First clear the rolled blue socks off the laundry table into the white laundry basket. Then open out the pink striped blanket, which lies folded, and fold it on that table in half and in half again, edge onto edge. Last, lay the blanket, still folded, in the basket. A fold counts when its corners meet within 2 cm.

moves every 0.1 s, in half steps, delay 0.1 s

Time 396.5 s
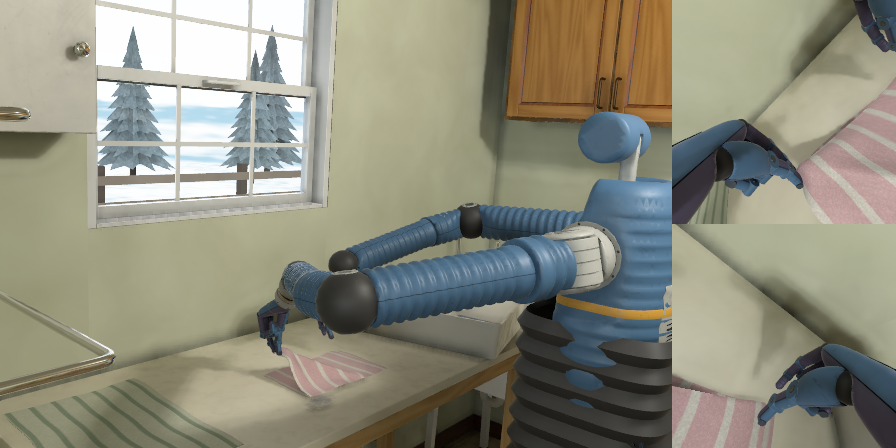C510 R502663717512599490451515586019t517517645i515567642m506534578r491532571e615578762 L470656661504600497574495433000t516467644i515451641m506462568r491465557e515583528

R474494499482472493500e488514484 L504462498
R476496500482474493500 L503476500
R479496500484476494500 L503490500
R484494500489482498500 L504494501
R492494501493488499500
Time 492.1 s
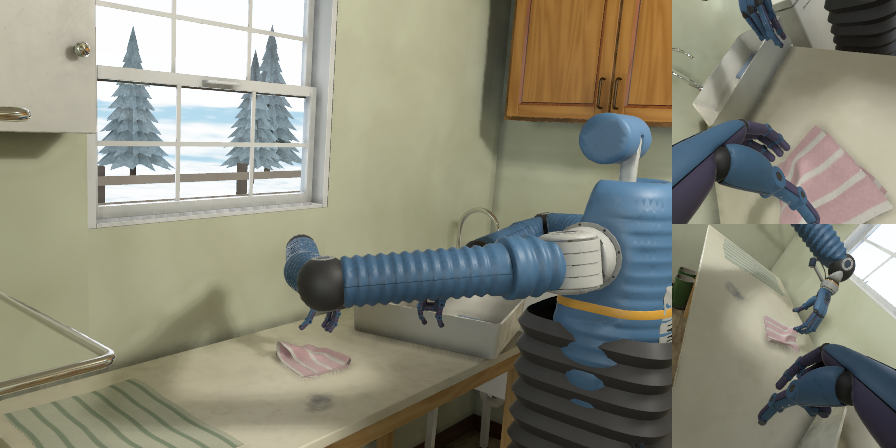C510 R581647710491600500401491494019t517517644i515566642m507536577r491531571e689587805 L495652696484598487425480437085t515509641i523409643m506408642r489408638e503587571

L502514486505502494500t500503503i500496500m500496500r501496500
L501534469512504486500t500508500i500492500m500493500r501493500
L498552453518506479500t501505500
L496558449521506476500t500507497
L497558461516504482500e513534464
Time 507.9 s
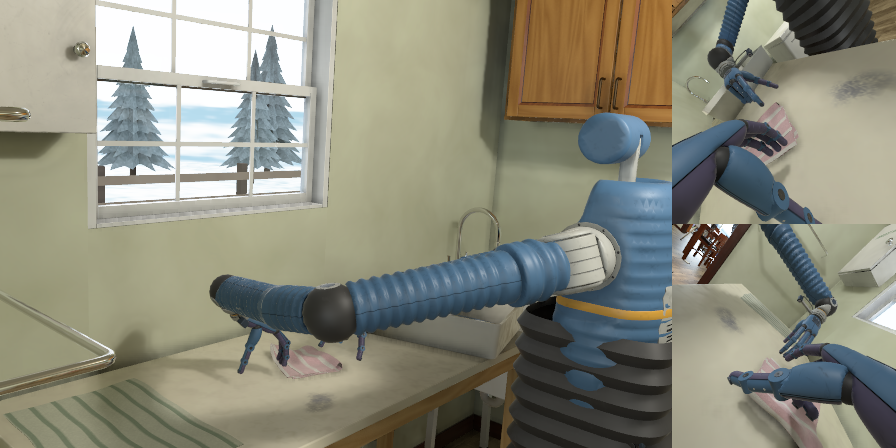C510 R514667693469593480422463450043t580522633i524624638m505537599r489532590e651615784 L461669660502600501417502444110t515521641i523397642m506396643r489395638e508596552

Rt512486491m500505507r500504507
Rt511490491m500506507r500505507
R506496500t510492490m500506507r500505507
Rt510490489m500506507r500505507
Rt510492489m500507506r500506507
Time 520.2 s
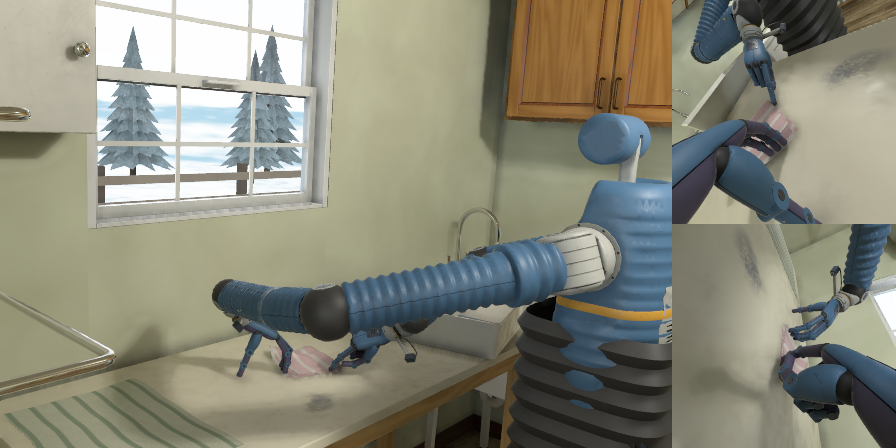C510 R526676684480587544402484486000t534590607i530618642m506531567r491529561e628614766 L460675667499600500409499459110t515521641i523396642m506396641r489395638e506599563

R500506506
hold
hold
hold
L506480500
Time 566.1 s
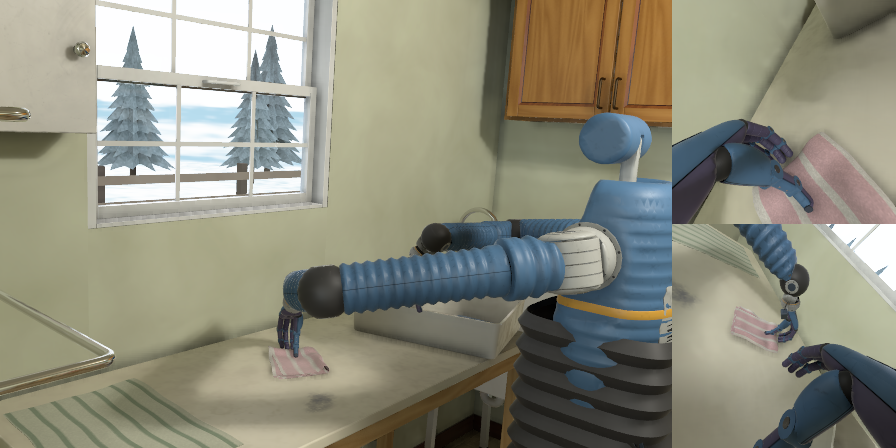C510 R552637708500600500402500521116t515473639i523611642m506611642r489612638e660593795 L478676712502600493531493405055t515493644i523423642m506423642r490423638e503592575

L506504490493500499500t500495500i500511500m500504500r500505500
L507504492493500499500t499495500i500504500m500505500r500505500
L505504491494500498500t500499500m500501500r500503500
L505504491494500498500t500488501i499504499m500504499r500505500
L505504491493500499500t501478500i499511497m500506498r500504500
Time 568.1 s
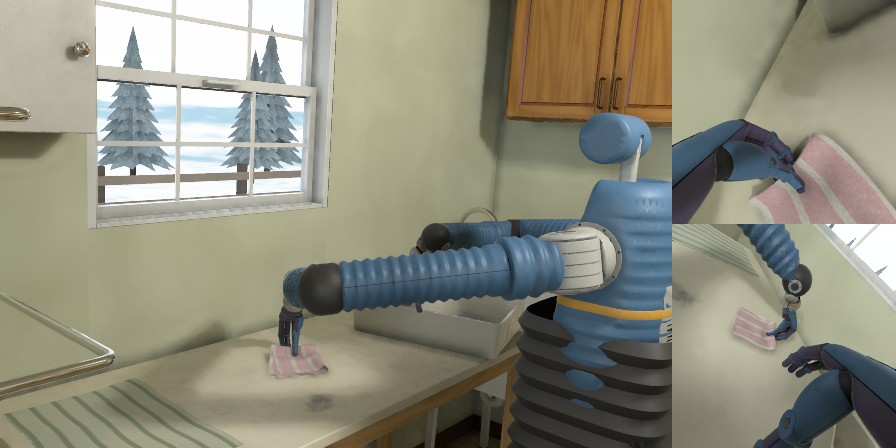C510 R552637708500600500402500521116t515473639i523611642m506611642r489612638e660593795 L479676709504599486531486406014t515472644i523443642m506443642r489446638e503591577

Lr500502499
hold
hold
Lt500499500
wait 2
Lt500493500i500504499m500502499
L504502495t501485499i499507497m500504498
Lt502477498i499511496m500506498r500502500
Lt502477498i498511496m500505498r500503500
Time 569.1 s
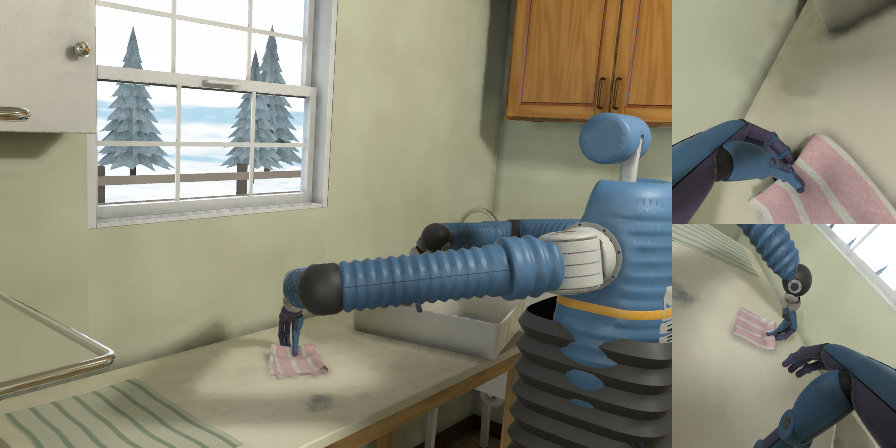C510 R552637708500600500402500521116t515473639i523611642m506611642r489612638e660593795 L479676709504599486531485406012t515471644i523444642m506445641r489446638e503591576

Lt502478498i498512496m500506498r500504500
Lt502478498i498513496m500506498
L501502498
L501500498m500506498r500504499
hold
L503498497
hold
Lt502478497
hold
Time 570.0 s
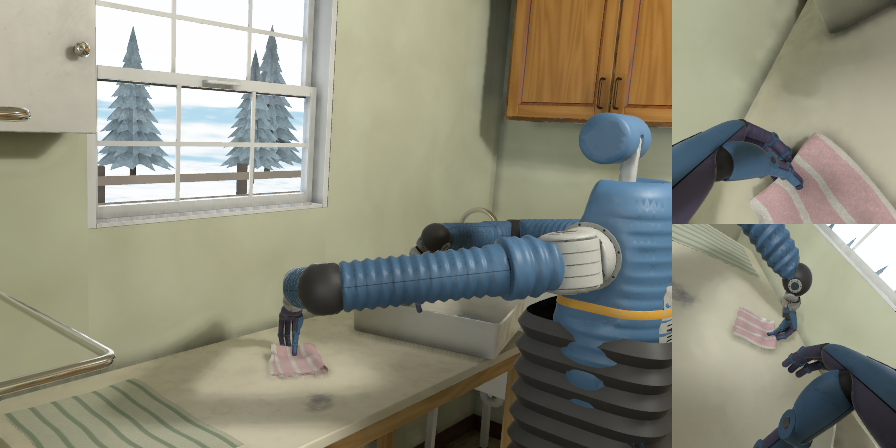C510 R552637708500600500402500521116t515473639i523611642m506611642r489612638e660593795 L479676709504599486531485406007t515468644i523445642m506447642r489448639e503591576

Li498513495
hold
Lt502477497m499506497r501506497
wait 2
L504488498m500506498r500504498
L505476497
L504470495
L504468495
L505464494496500499500
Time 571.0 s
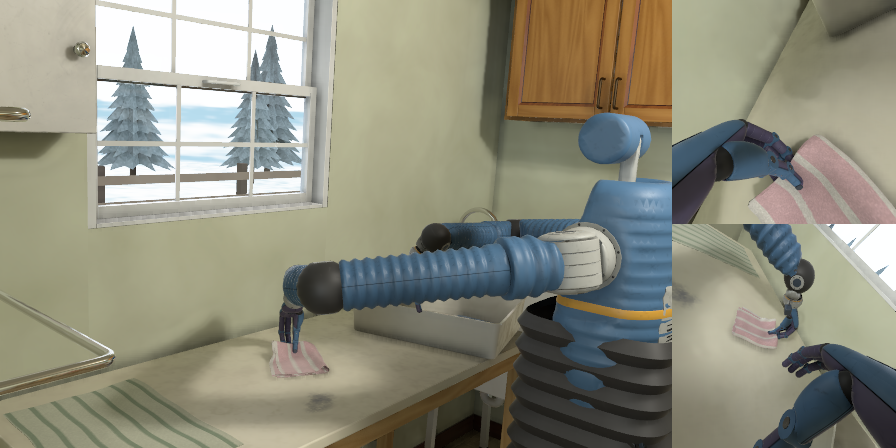C510 R552637708500600500402500521116t515473639i523611642m506611642r489612638e660593795 L479672708504599486531485406006t515468644i523445642m506447641r489449638e503589575

L507458492493500496500e496480510
L507456492491500498500e496478510
L505458494493500499500e498482506
L504474495496500499500
hold
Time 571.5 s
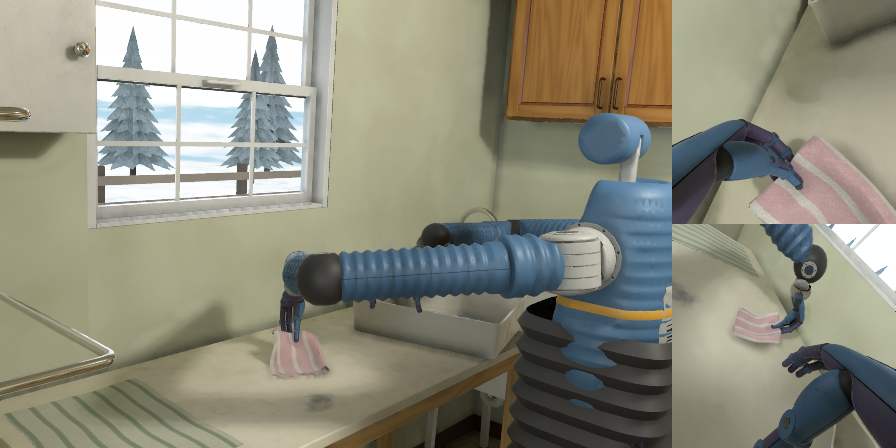C510 R552637708500600500402500521116t515473639i523611642m506611642r489612638e660593795 L480663706506598481531480407006t515468644i523446642m506448641r489449638e502584575

L503496500
hold
hold
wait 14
L508476488504500501500
L511456478506500502500
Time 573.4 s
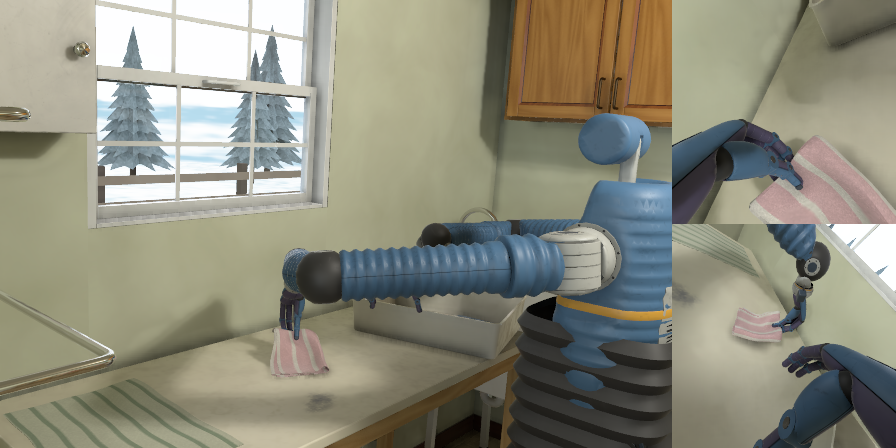C510 R552637708500600500402500521116t515473639i523611642m506611642r489612638e660593795 L480662706506598480531479407006t515468644i523446642m506448641r489449638e502584575

R504496498 L511442472507500504500
L512440474509500502500
L510436477509500502500e505480464
L510436482510500504500
L508434488510500504500
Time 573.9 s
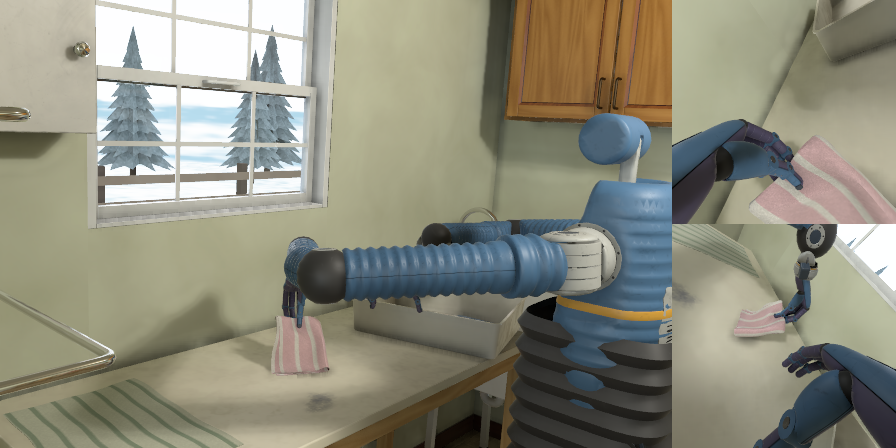C510 R553637708500600500402500521116t515473639i523611642m506611642r489612638e660593795 L482649700504599487531487406006t515468644i523445642m506448641r489449638e503580563

L508438488509500502500
L506434490509500502500
L506436490510500504500
L506442490509500502500e504486480
L506452490506500502500i498513495e503484484
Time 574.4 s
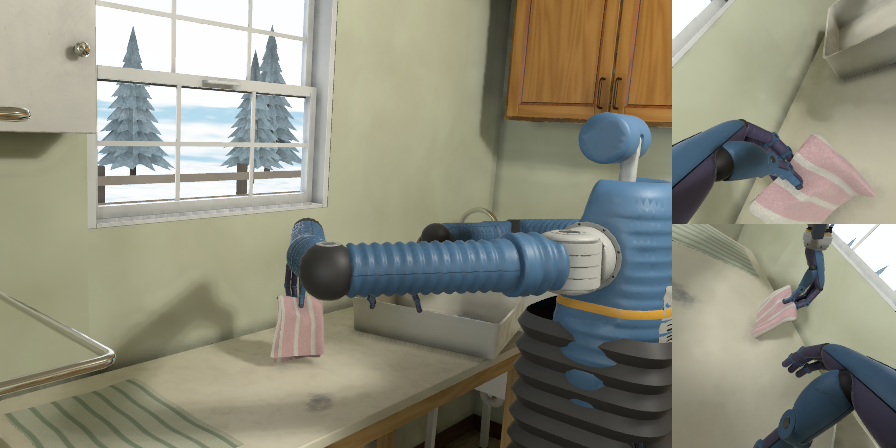C510 R552637708500600500402500521116t515473639i523611642m506611642r489612638e660593795 L483633697500600497532497405006t515468644i523445642m506447641r489449638e505576555

L505470494504500501500
hold
Lm500506498
hold
hold
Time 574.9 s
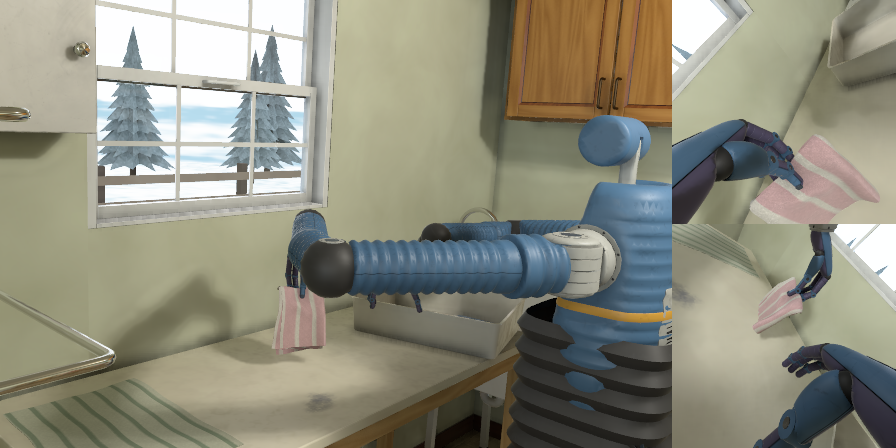C510 R552637708500600500402500521116t515473639i523611642m506611642r489612638e660593795 L483627696500600500532500405006t515468644i524445643m506447641r489449638e506573552

hold
hold
hold
hold
hold
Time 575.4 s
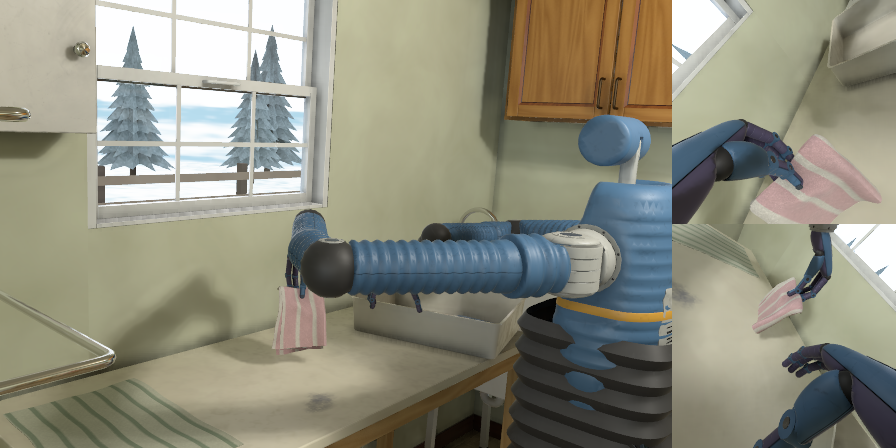C510 R552637708500600500402500521116t515473639i523611642m506611642r489612638e660593795 L483627696500600500532500405006t515468644i524446643m506448642r489449638e506573552

hold
hold
hold
hold
hold
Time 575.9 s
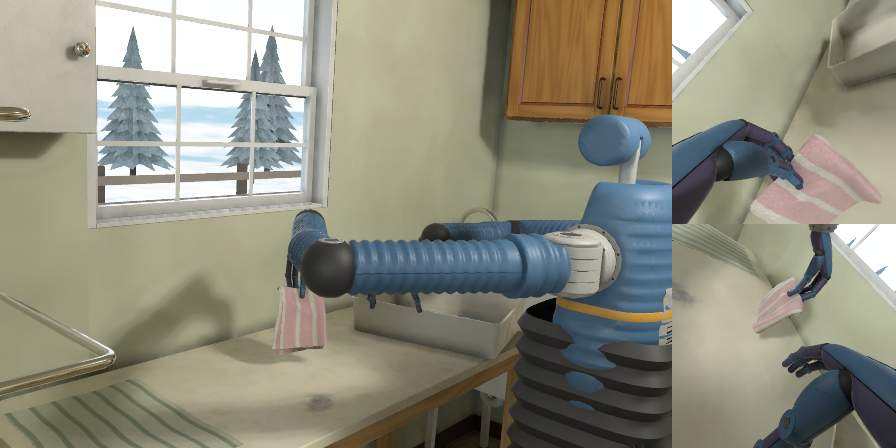C510 R552637708500600500402500521116t515473639i523611642m506611642r489612638e660593795 L483627696500600500532500405006t515468644i524446643m506448642r489449638e506573552

hold
hold
hold
hold
hold
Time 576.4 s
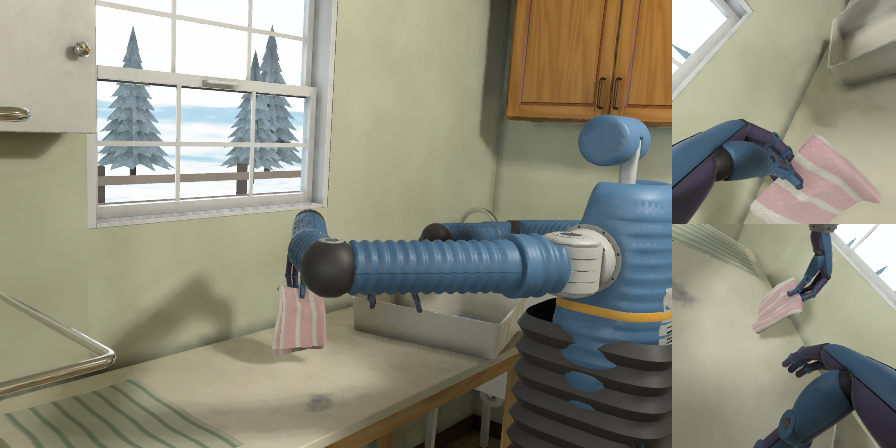C510 R552637708500600500402500521116t515473639i523611642m506611642r489612638e660593795 L483627696500600500532500405006t515468644i524446643m506448642r489449638e506573552

hold
hold
hold
hold
hold
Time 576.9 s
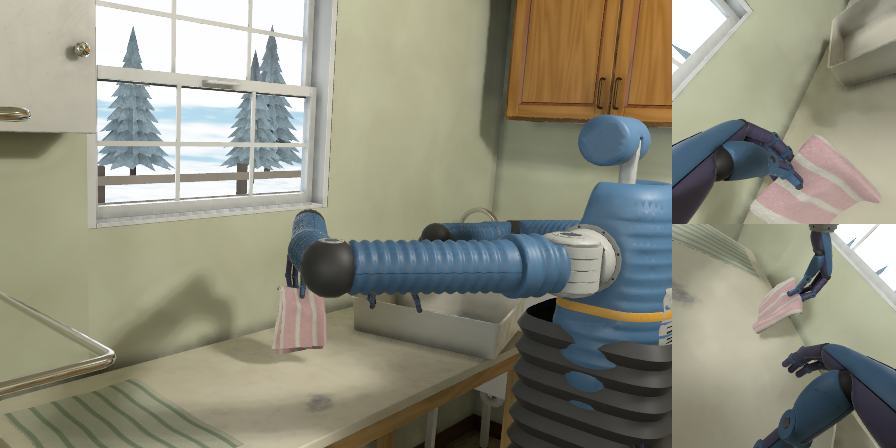C510 R552637708500600500402500521116t515473639i523611642m506611642r489612638e660593795 L483627696500600500532500405006t515468644i524446643m506448642r489449638e506573552

hold
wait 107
R513472506 L512478508500506500500
R522446514e515468510 L520462517500512500500
R533422523e525452517 L527448524499516502500
R543414530 L532442525499518502500
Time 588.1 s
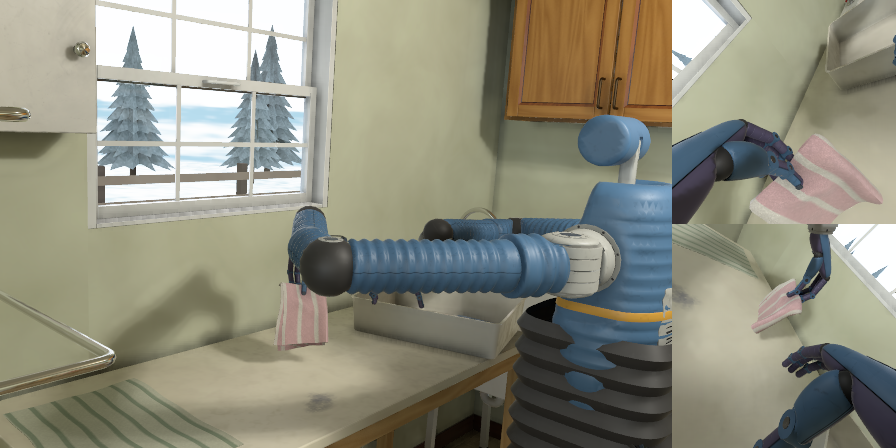C510 R554632709500600500402500521116t515473639i523611642m506611642r489612638e662590796 L485624698500600500528500404006t515468644i524446643m506448642r489449638e505572553

R557424541 L536442529500518500500
R568438553500502500500 L538442533500518500500
R576462565500506500500m500499500e593480530 L541448538500518500500
R580482572500508497500e603488528 L546458542498516499500
R582494574500508497500e612496526 L550464546500516500500
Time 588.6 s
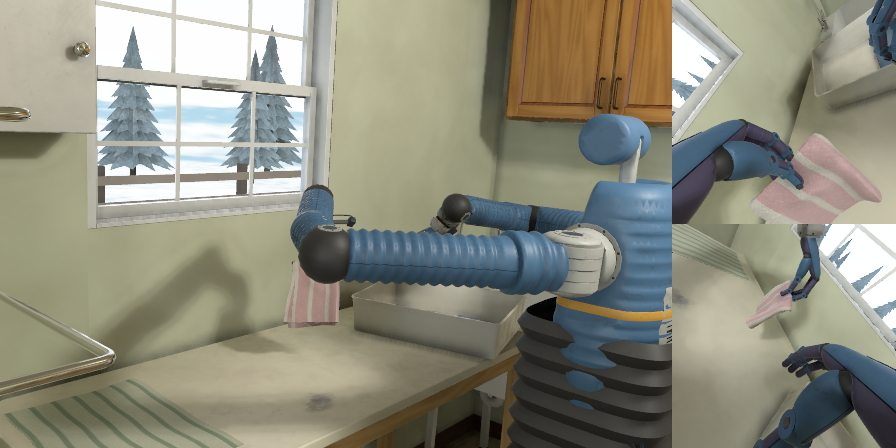C510 R569616721499600500403499523116t515473639i523611642m506611642r489612638e680581804 L493610706499600500512500401006t516468644i524446643m506448642r489450638e504568561

R582498574500508500500e618502520 L555472550500518500500
R582500574500506500500e619502513 L556480554500518500500
R582500574500506500500e621502507 L560486560501518498500
R582500574498508499500e625500502 L561490561500516500500
R582498574498508499500e622496494 L562492559500514500500i497513494
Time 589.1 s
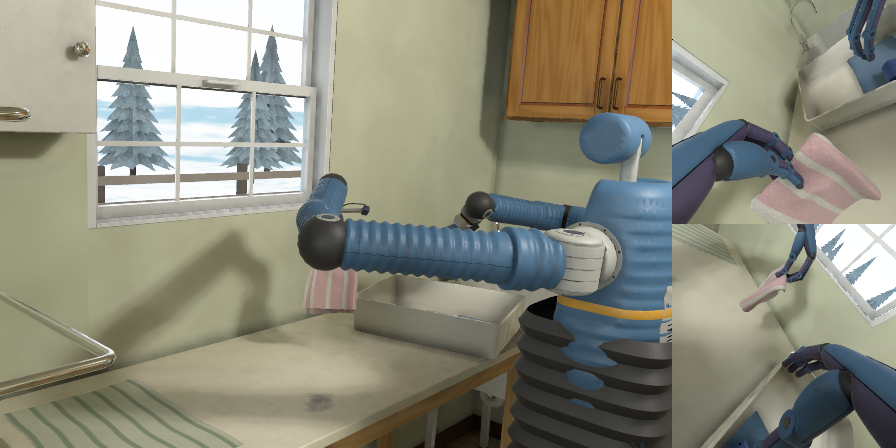C510 R590616741499600500404499529116t515473639i523611642m506611642r489612638e711580808 L507604720500600500496500400006t516468644i524446643m506448642r489450638e502566575

R580498572501506498500e624494491 L562494559500514500500
R580500572501506498500e622496484 L562496559500514500500
R580500572500506500500e622496476 L562496559500516500500
R579498574500508500500e618494470 L560494560500514500500
R579500571500508500500e612488465 L559496557501514498500
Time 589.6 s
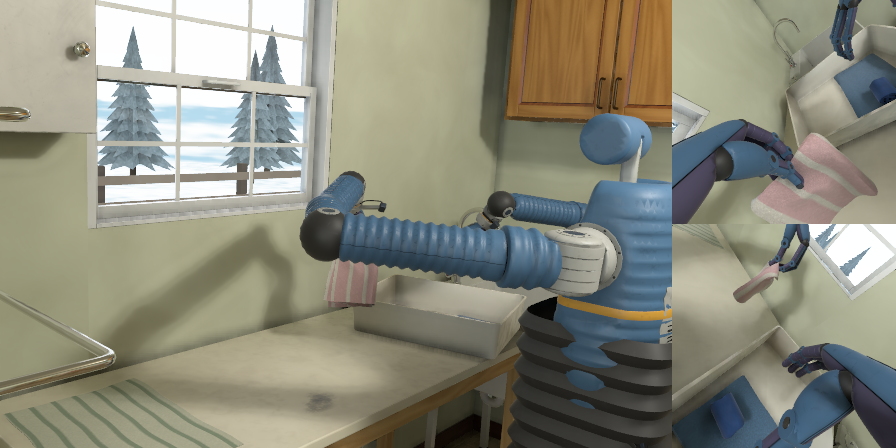C510 R611616761500600500406500535116t515473639i523611642m506611642r489612638e745578805 L523603736499600500482500402006t516468644i523446642m506448642r489450638e502565593

R579498571500506500500 L559494557503514500500
R579500571501506498500 L559496557502514501500
R577498570501508498500 L559494557500514500500
R577498570500508500500 L559494557500514500500e517502578
R576498568500506500500 L557494557500514500500e520498578
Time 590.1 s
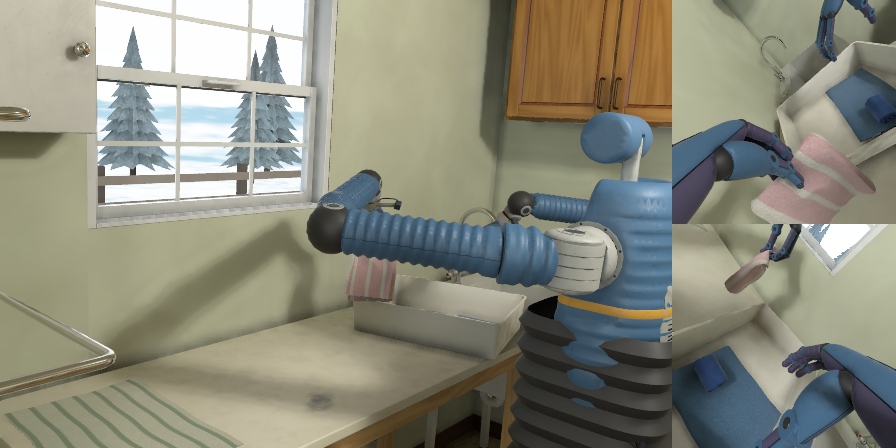C510 R632617781500600500409500541116t515473639i523611642m506611642r489612638e775575794 L539603753499600500470500405006t517468644i523446642m506448641r489450637e504565612

R568500559500506500500 L556494554502514501500e521502576
R554496547 L552492550503514500500e522500572
R536498531501504498500 L544494544501510498500
R522500517 L536496534500508500500
L527494526500506500500
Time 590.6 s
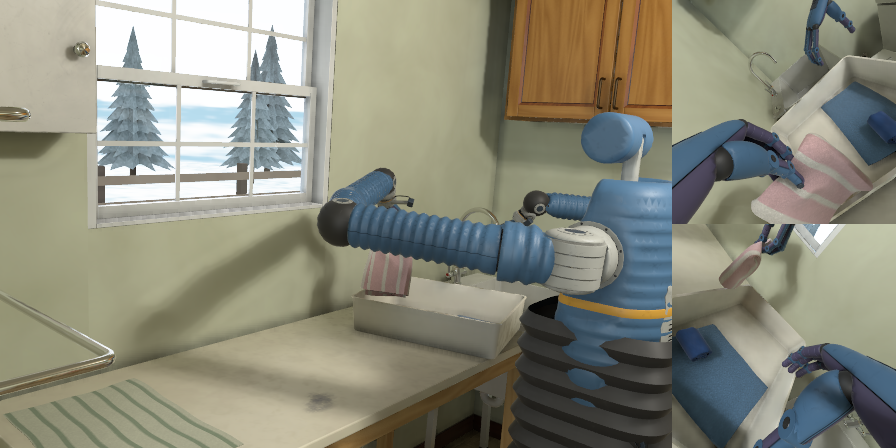C510 R648618796500600500411500545116t515473639i523611642m506611642r489612638e792572783 L553603767500600500459500409006t517467644i523445642m506448641r489450637e509564629

R501494498 L520494517503506500500
L510496506
hold
L501496496500500500500
hold
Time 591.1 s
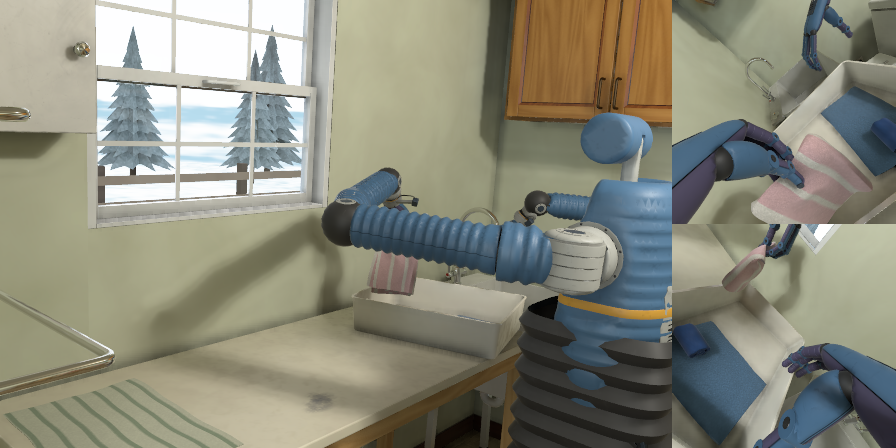C510 R649617797500600500411500545116t515473639i523611642m506611642r489612638e793572782 L557602772500600501455500411006t517467644i523445642m506448641r489451637e511565635

R501496498
hold
hold
L498496493
hold
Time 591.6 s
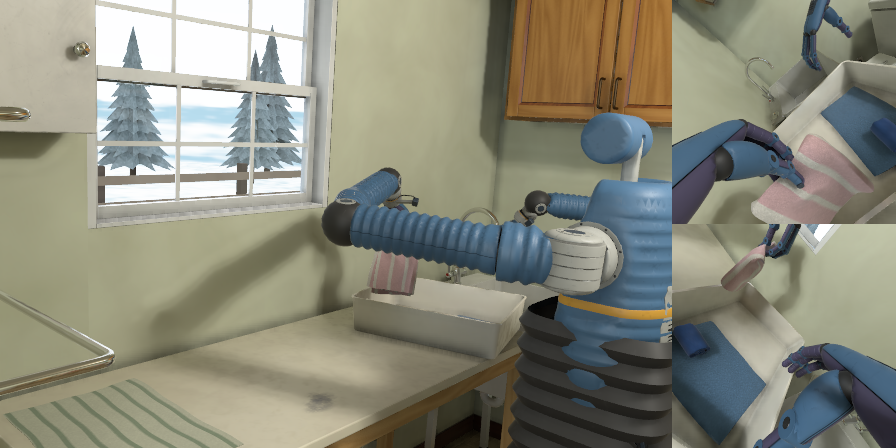C510 R649617797500600500411500545116t515473639i523611642m506611642r489612638e793572782 L557602772500600500455500411006t517467644i523445642m506448641r489451637e511565635

hold
hold
hold
hold
hold
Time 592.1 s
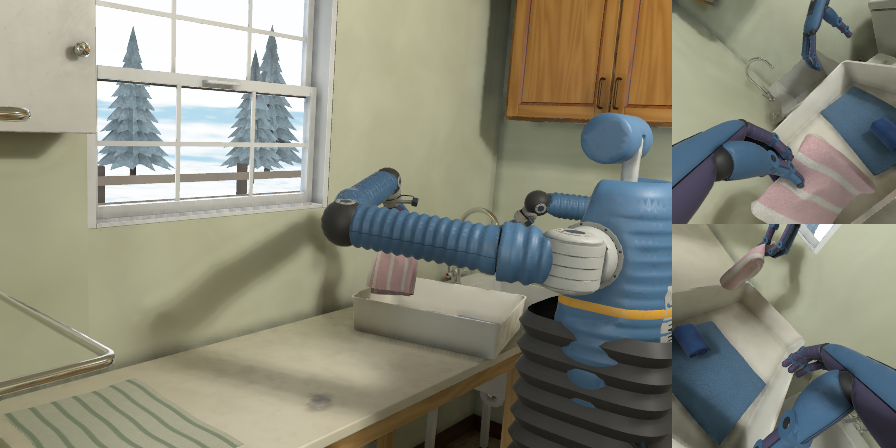C510 R649617797500600500411500545116t515473639i523611642m506611642r489612638e793572782 L557602772500600500455500411006t517467644i523445642m506448641r489451637e511565635

hold
hold
hold
hold
hold
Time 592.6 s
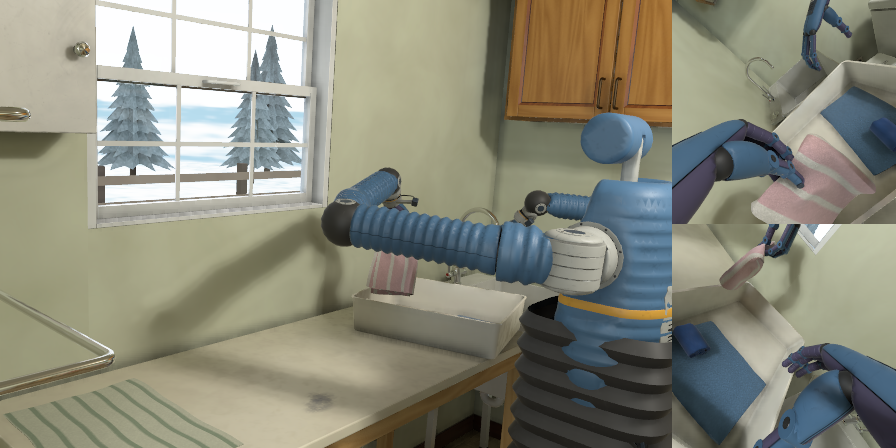C510 R649617797500600500411500545116t515473639i523611642m506611642r489612638e793572782 L557602772500600500455500411006t517467644i523445642m506448641r489451637e511565635

hold
hold
hold
hold
hold
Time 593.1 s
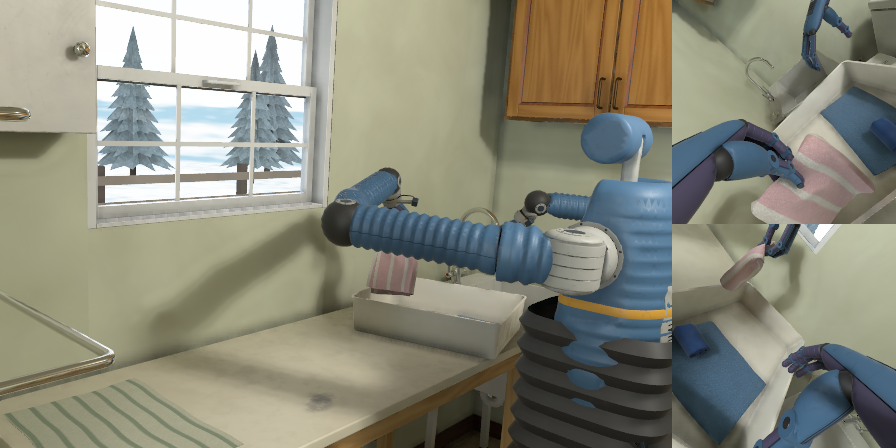C510 R649617797500600500411500545116t515473639i523611642m506611642r489612638e793572782 L557602772500600500455500411006t517467644i523445642m506448641r489451637e511565635

hold
hold
hold
hold
hold
